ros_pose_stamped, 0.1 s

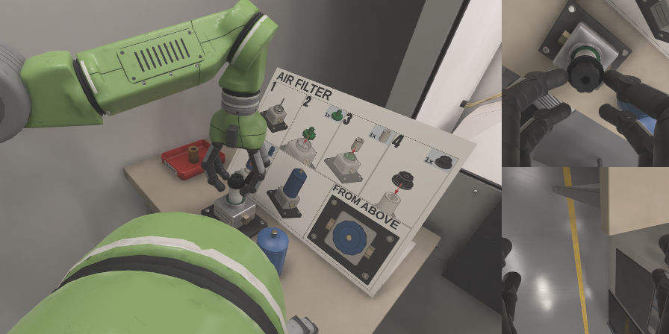R 442 -117 998, 34 8 -94, 92 21 34, 126, tips 18 -74 147, 18 74 147, -18 74 147, -18 -74 147. L 541 202 1003, 0 0 -100, 79 -62 0, 30, tips 18 23 147, 18 -23 146, -18 -21 146, -18 22 146. Base. Camera 360 -178 1338, 40 71 -58, 90 -43 8
right_pose: {position: {x: 0.4418, y: -0.1173, z: 0.9975}, orientation: {x: 0.614, y: 0.770, z: 0.136, w: 0.109}}
right_gripper: {position: 0.1261}
right_thumb: {thumb_x: 0.0184, thumb_y: -0.0739, thumb_z: 0.1467}
right_index: {index_x: 0.0184, index_y: 0.0737, index_z: 0.1467}
right_middle: {middle_x: -0.0184, middle_y: 0.0737, middle_z: 0.1467}
right_ring: {ring_x: -0.0184, ring_y: -0.0737, ring_z: 0.1467}
left_pose: {position: {x: 0.5409, y: 0.2019, z: 1.0026}, orientation: {x: -0.899, y: -0.438, z: 0.001, w: 0.001}}
left_gripper: {position: 0.0301}
left_thumb: {thumb_x: 0.0183, thumb_y: 0.0230, thumb_z: 0.1467}
left_index: {index_x: 0.0184, index_y: -0.0230, index_z: 0.1465}
left_middle: {middle_x: -0.0184, middle_y: -0.0213, middle_z: 0.1461}
left_ring: {ring_x: -0.0184, ring_y: 0.0215, ring_z: 0.1459}
base: {forward: 0.0000, left: 0.0000, turn_left: 0.000}

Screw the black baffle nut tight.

right_pose: {position: {x: 0.4417, y: -0.1173, z: 0.9975}, orientation: {x: 0.614, y: 0.770, z: 0.136, w: 0.109}}
right_thumb: {thumb_x: 0.0184, thumb_y: -0.0738, thumb_z: 0.1467}
right_index: {index_x: 0.0184, index_y: 0.0736, index_z: 0.1467}
right_middle: {middle_x: -0.0184, middle_y: 0.0736, middle_z: 0.1467}
right_ring: {ring_x: -0.0184, ring_y: -0.0736, ring_z: 0.1467}
left_pose: {position: {x: 0.5487, y: 0.1992, z: 1.0027}, orientation: {x: -0.765, y: -0.644, z: 0.002, w: 0.000}}
left_thumb: {thumb_x: 0.0183, thumb_y: 0.0233, thumb_z: 0.1467}
left_index: {index_x: 0.0184, index_y: -0.0232, index_z: 0.1463}
left_middle: {middle_x: -0.0184, middle_y: -0.0224, middle_z: 0.1465}
left_ring: {ring_x: -0.0184, ring_y: 0.0224, ring_z: 0.1460}
base: {forward: -0.0002, left: -0.0001, turn_left: 0.000}
